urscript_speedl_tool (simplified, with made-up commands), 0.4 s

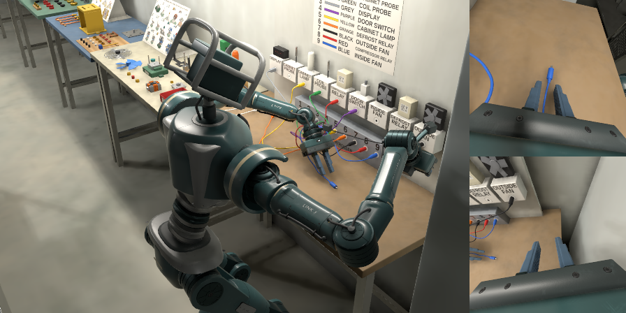R 485 776 1154, 51 71 49, 69 0 -72, 30. L 287 983 1473, 31 71 -64, -90 1 -43, 25. Base. Camera 1021, -2 53 85, 100 4 0

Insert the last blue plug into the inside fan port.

right: speedl(in_tool([0.000, 0.000, 0.000, 0.00, 0.00, 0.00]), a=5)
right: rq_move(185)
left: speedl(in_tool([0.034, 0.009, 0.097, -0.03, 0.01, 0.00]), a=5)
left: rq_move(180)
set_base([0.000, 0.000, 0.000])
